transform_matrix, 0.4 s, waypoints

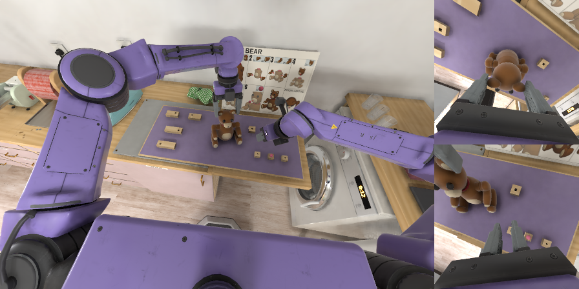R 468 -138 134, 36 24 -90, 42 -91 -7, 23. L 549 11 174, -13 -4 -99, 26 -97 0, 76. Base. Head 6 58. Camera 119 7 612, 53 5 -85, 10 -99 0
right matrix: 0.835 0.418 0.358 0.468 0.352 -0.906 0.236 -0.138 0.423 -0.071 -0.903 0.134; gripper: 0.023
left matrix: 0.957 0.259 -0.130 0.549 0.256 -0.966 -0.040 0.011 -0.136 0.005 -0.991 0.174; gripper: 0.076
base: 0.000 0.000 0.000
head: 0.101 1.014

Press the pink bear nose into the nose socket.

right matrix: 0.965 0.263 0.009 0.457 0.263 -0.965 0.005 -0.201 0.010 -0.003 -1.000 0.072
left matrix: 0.957 0.259 -0.129 0.549 0.256 -0.966 -0.040 0.011 -0.135 0.006 -0.991 0.174; gripper: 0.066
head: 0.100 1.013
